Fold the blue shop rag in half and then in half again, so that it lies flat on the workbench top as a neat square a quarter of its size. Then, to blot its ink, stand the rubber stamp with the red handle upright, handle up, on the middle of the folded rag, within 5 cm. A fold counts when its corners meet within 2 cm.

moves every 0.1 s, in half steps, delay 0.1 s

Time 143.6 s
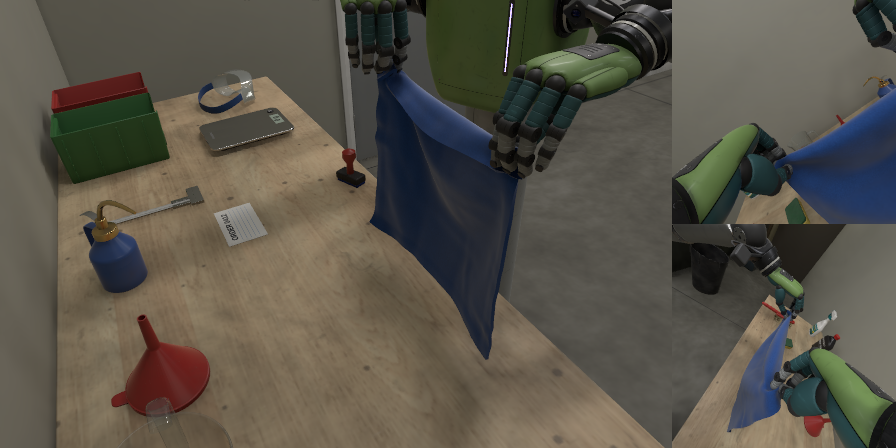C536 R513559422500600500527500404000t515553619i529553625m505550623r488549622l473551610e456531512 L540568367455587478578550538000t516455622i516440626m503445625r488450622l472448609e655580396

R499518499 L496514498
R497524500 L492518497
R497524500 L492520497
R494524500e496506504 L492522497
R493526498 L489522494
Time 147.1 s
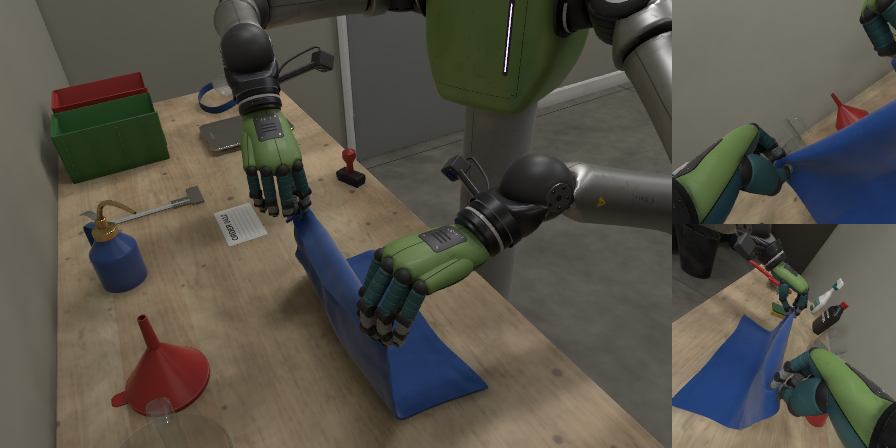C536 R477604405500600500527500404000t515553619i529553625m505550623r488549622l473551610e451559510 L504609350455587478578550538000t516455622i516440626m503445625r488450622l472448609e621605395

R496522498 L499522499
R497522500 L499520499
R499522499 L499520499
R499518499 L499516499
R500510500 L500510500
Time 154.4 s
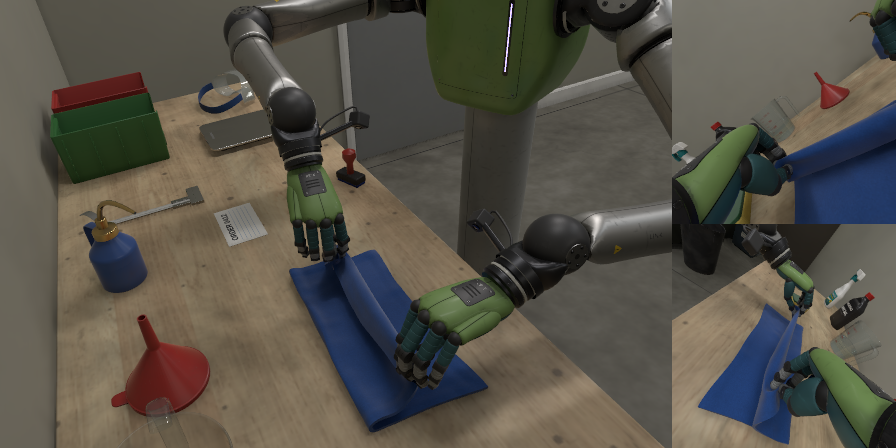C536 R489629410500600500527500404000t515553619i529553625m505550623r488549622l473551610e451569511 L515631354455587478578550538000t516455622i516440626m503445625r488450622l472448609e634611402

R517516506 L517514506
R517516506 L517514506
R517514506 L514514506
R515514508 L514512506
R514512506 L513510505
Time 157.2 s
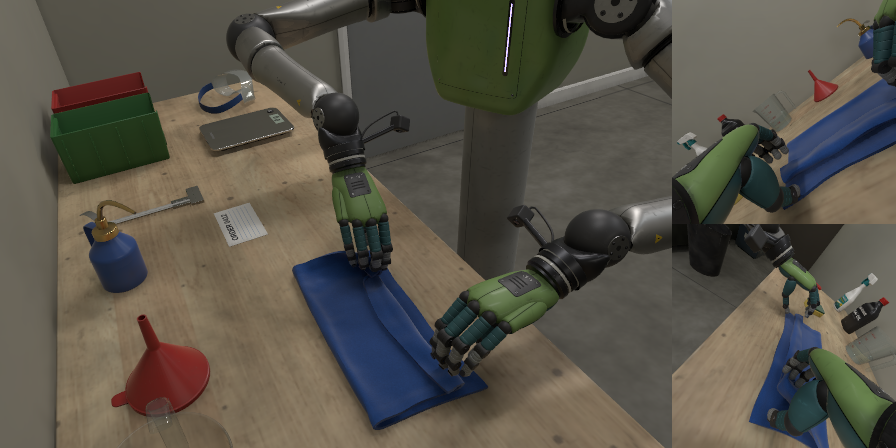C536 R506633418500600500527500404056t515516625i519588623m503586623r488578621l473580609e452572511 L531633361455586478578550538047t515484624i521422625m504422625r488422622l472420609e653607408

R518470508i501492501m502497502 L517472509
R513464505i500491501m501497502 L511464506
R510462505i500492501m501498501e499474499 L508460503
R504464502i500493501m501499501 L504462502
R500468500i500493500m501499500 L503468500
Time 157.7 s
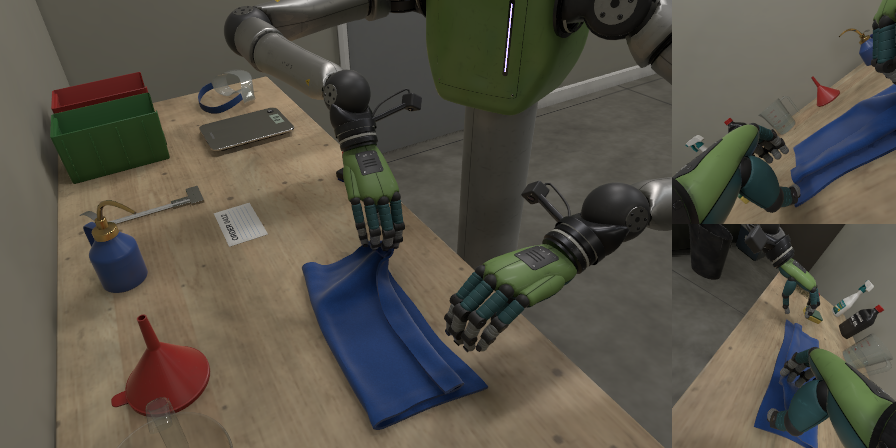C536 R510624419500600500527500404049t515516625i521580625m504579626r488578621l473580609e451566511 L535624363455587478578550538047t515484624i521422625m504422625r488422622l472420609e656601407

R500480500 L500482500
hold
Rm500501500
hold
R499500501
R489498500i499498500m500502500
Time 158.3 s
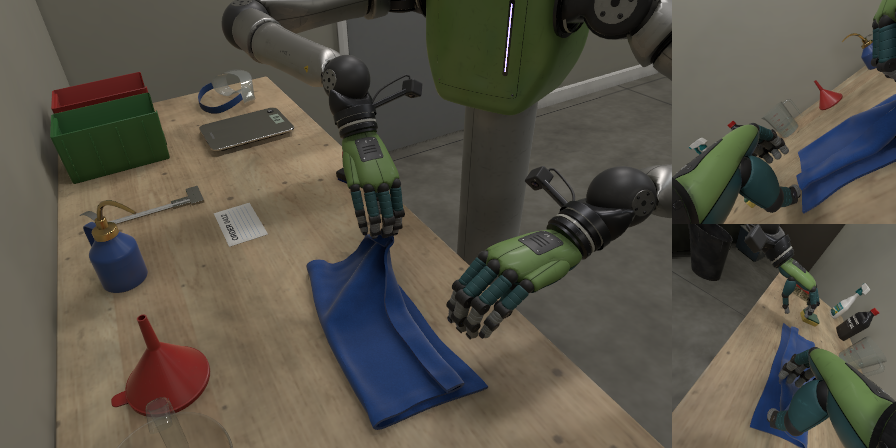C536 R510621419500600500527500404046t515516625i521576625m505577625r488578621l473580609e451565511 L535621363455587478578550538047t515484624i521422625m504422625r488422622l472420609e656600406

R479494498i499499500
R472492496m499502500
R468492495
R463492496i499500499
R461490496
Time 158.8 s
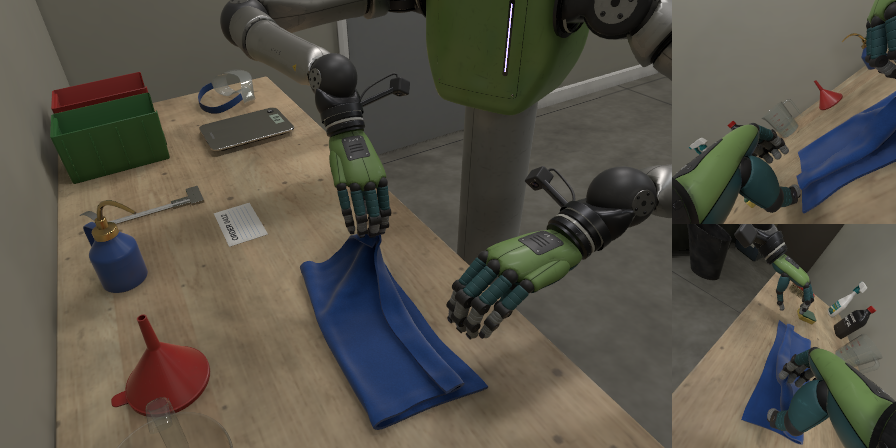C536 R503619418500600500527500404046t515516625i521576626m503579625r488578621l473580609e450564514 L535621363455587478578550538047t515484624i521422625m504422625r488422622l472420609e657600406

R456490494i500501500
R455490493m501500500
R454492491i500501500m501499500e495492510
R455494490i500501500
R458494490
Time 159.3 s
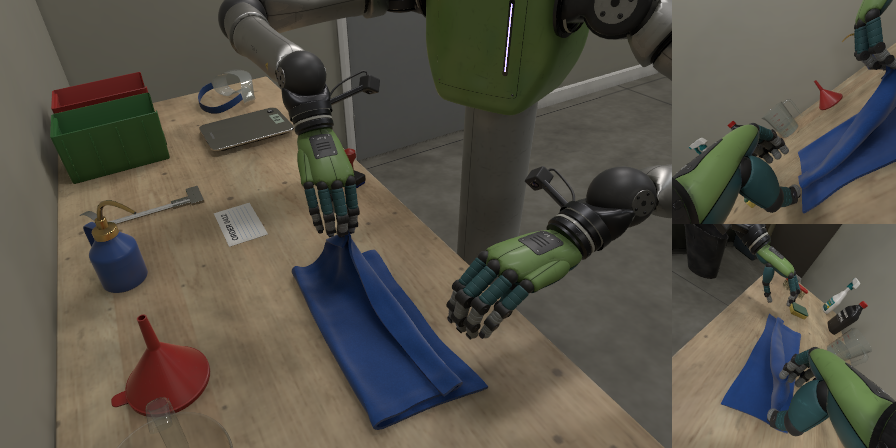C536 R491617417500600500528500404047t515516625i521577625m504579625r488578621l473580609e448563517 L535621363455587478578550538047t515484624i521422625m504422625r488422622l472420609e657600406

R458496490m500498500
R459498491i500502500
R465500492
R471498492m501498500
R476500492m501498500
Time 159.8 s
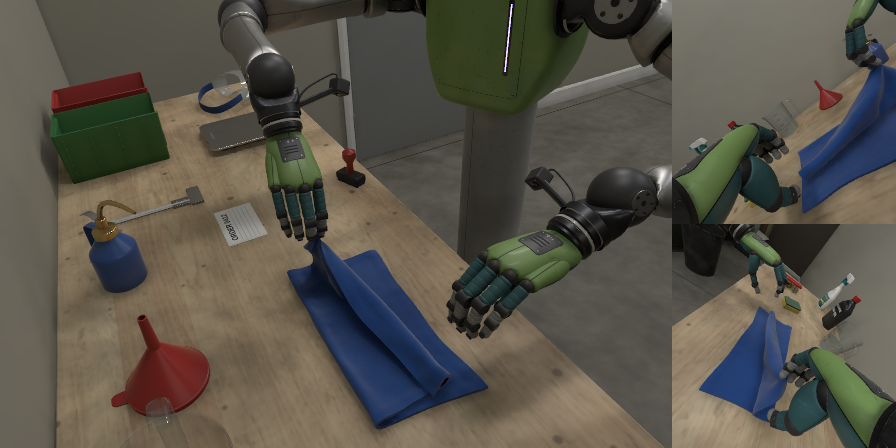C536 R480616414500600500528500404047t515516625i521578625m504579626r488578621l473580609e448564518 L535621363455587478578550538047t515484625i521422625m504422625r488422622l472420609e656600406

R489504497
R501510501i500501501
R507514504m500498499
R508516506
R510516505i500501500m500498499
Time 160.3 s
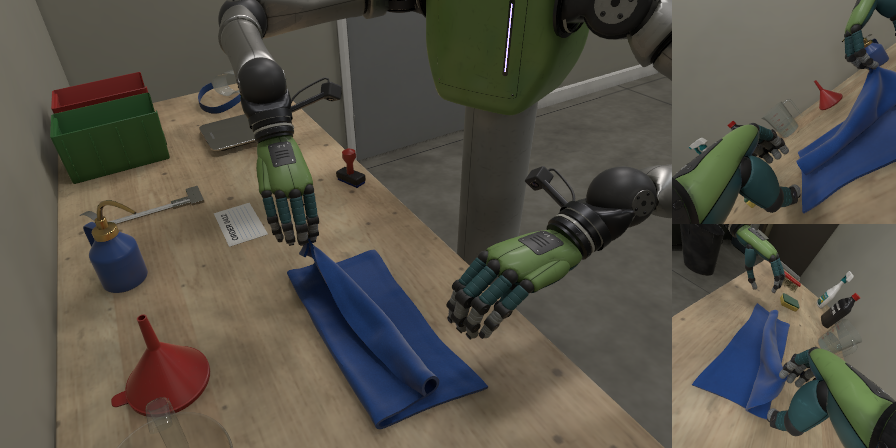C536 R479618414500600500528500404047t515516625i521578626m504578625r488578621l473580609e448565518 L535621363455587478578550538047t515484624i521422625m504422625r488422622l472420609e656600406

R510516505
R510518505e500500500
R511518506
R514518506
R514520506
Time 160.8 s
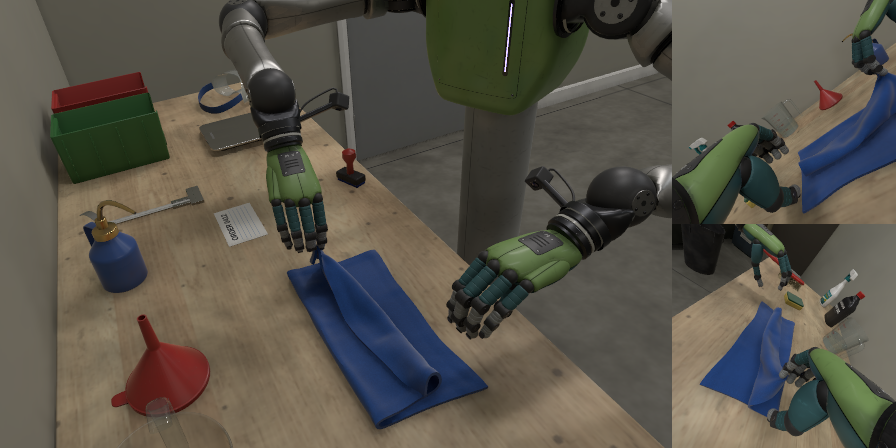C536 R482623415500600500528500404046t515516625i521578626m504577625r488578621l473580609e448567519 L535621363455587478578550538047t515484625i521422625m504422625r488422622l472420609e656600406

R515520508
R517520509
R517518509
R517518509m500500501
R519518509i500501499
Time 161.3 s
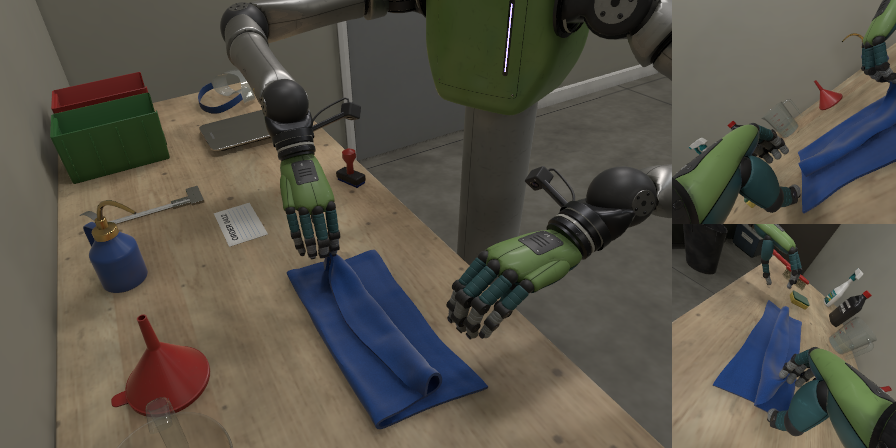C536 R486628418500600500527500404046t515516625i521578626m504577625r488578621l473580609e448569519 L535621363455587478578550538047t515484624i521422625m504422625r488422622l472420609e656600406

R519518509
R521516508
R521516508
R518514508
R519512509i499500500m500500499
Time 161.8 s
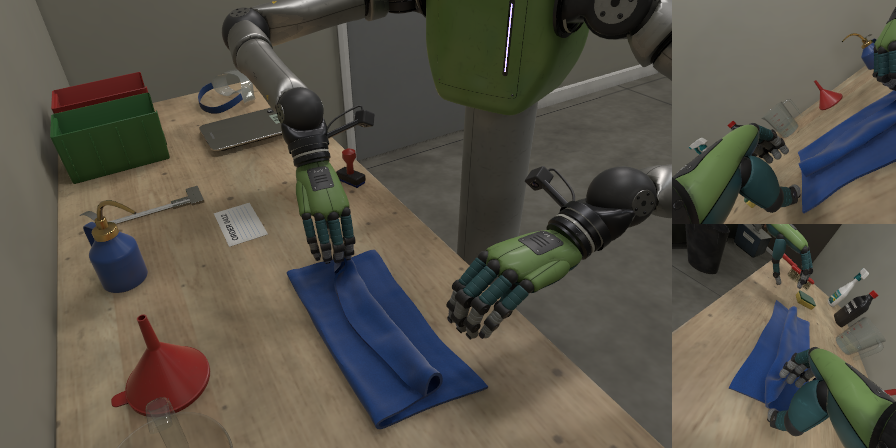C536 R492633420500600500527500404047t515516625i521579625m504577626r488578621l473580609e448572519 L535621363455587478578550538047t515484624i521422625m504422625r488422622l472420609e656600406

R519512509
R518512508i499499501e501500499
R518510508m500501500
R517506509
R517508509i500499500
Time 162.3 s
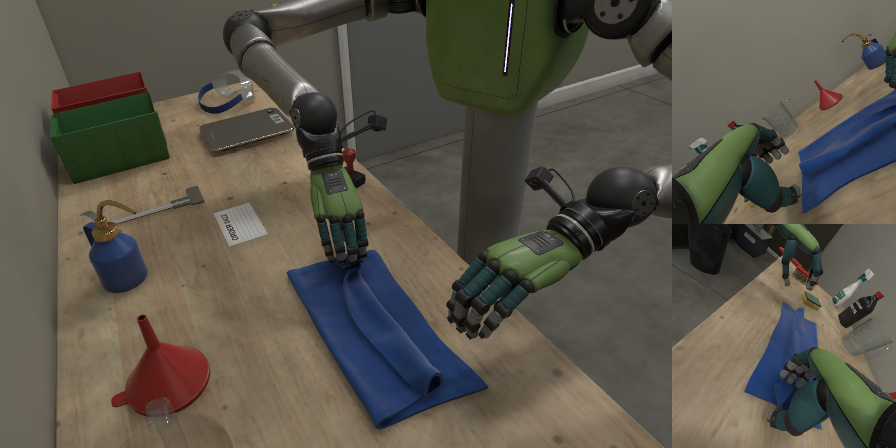C536 R497635422500600500527500404047t515516625i520578626m504577625r488578621l473580609e449573519 L535621363455587478578550538047t515484624i521422625m504422625r488422622l472420609e656600406

R515506508
R514504506
R511504506
Ri501499500
hold
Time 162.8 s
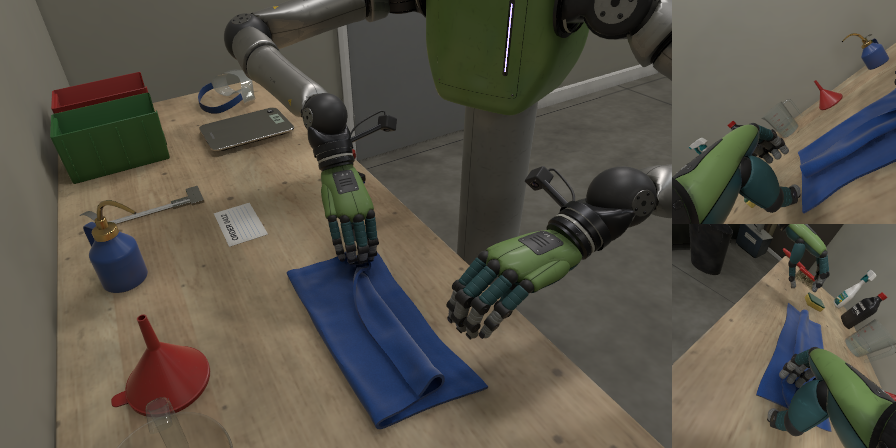C536 R500637424500600500527500404047t515516625i521578626m504578625r488578621l473580609e449574519 L535621363455587478578550538047t515484624i521422625m504422625r488422622l472420609e656600406

hold
L492502500504500493500t500502500i500498500m500498500r500498500l500498500
Ri499500500 L483504499508500485500
L476504498511500479500t500505500i500495500m500495500r500495500l500495500
L472506496512500475500t501502500i500498500m500498500r500498500l500498500
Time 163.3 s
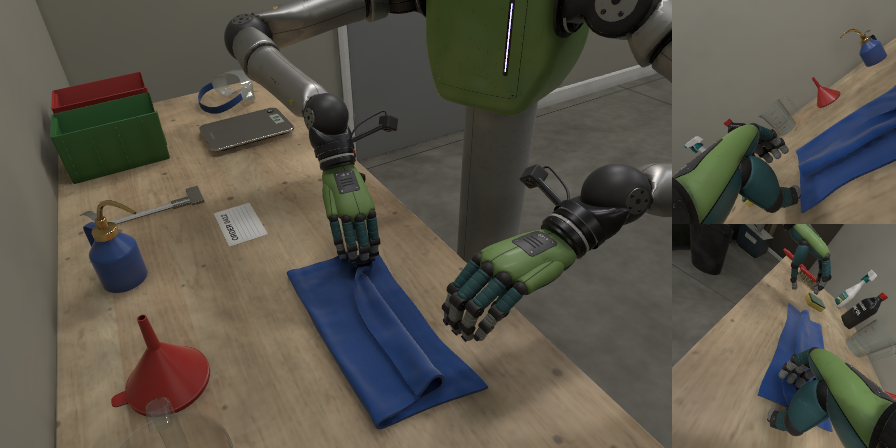C536 R500637424500600500527500404047t515516625i521577626m504578625r488578621l473580609e449574519 L532622363462591481582542539050t514485625i521420625m504420625r488420622l472418609e650601402

L469508496514500474500t501507500i500494500m500494500r500494500l500494500
L466510499514500471500t500502500i500499500m500498500r500498500l500498500
L465514497515500469500t500507500i500493500m500493500r500493500l501496500
L465518495514500471500t500502500i500498500m500498500r500498500
L466520496512500475500t500507500i500493500m500493500r500493500l500494498
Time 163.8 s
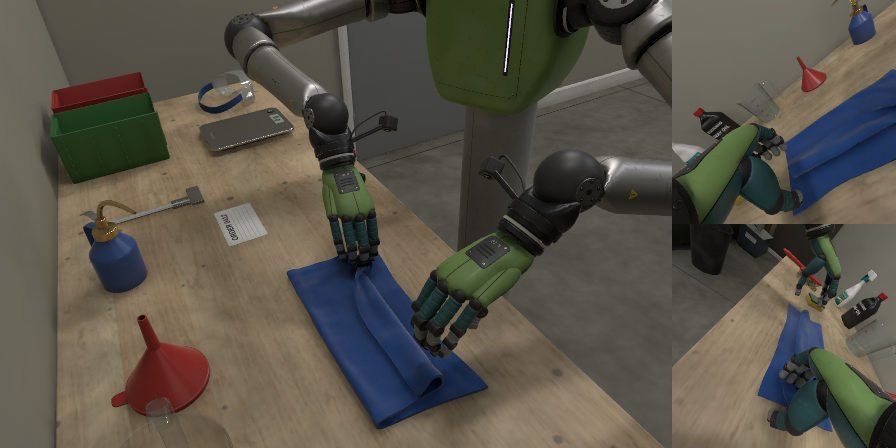C536 R500637424500600500527500404047t515516625i521578626m504578625r488578621l473580609e449574519 L525625363487599494589514543063t515492625i521414625m504414626r487413622l472412609e630602395

L470524498511500479500t500503500i500498500m500498500r500498500l500498499
Ri501500500 L477528496508500482500t500507500i500494500m500494500r500494500l500495498
Ri501500499m500500501 L485530498506500483500t500503500i500498500m500498500r500498500l500498499
L492528500505500487500t500504500i500496500m500496500r500496500l500497499
L499526501503500494500
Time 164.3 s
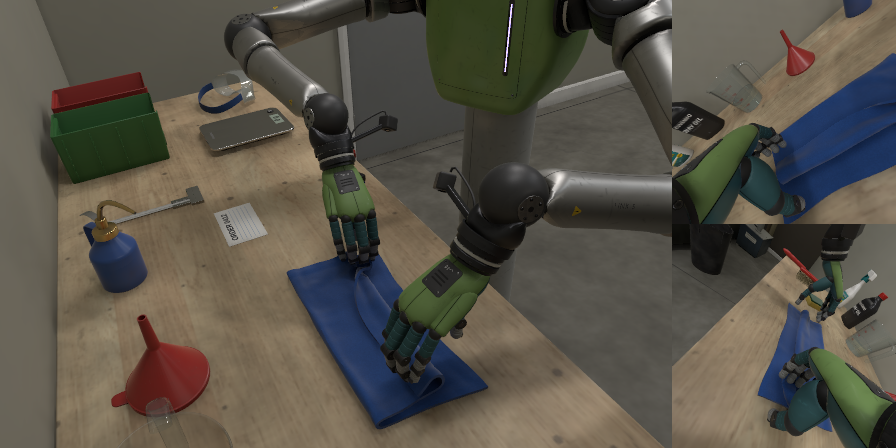C536 R500637424500600500527500404047t515516625i522577625m504578626r488578621l473580609e449574519 L519632362506600503590493543076t515499625i521408625m504408626r487407622l472407607e617603393

L504522502l500498499
Ri499500501 L506520503
L507510502499500499500l500499500
L508504503
L510500505
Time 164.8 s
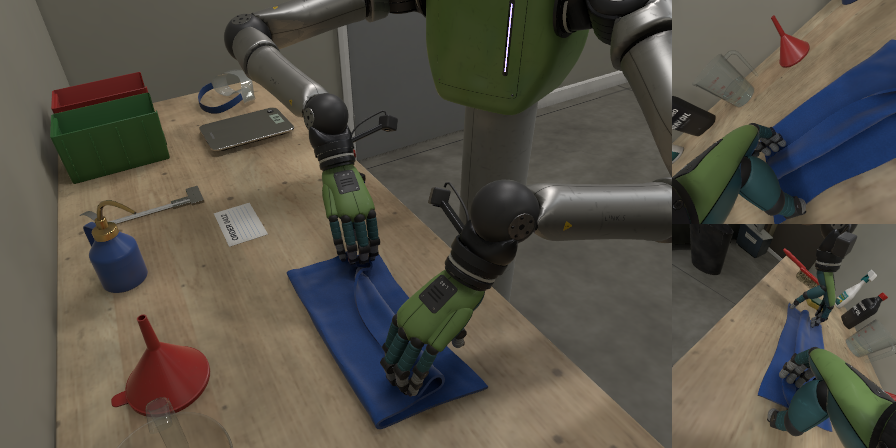C536 R500637424500600500527500404047t515516625i521578626m504578626r488578621l473580609e449574519 L520637363508600503590491543080t515501625i521406626m504406626r487405622l472404607e618604394

L511500506
L512500508
L514500506
R503500500 L517500506
R504500502 L518500508
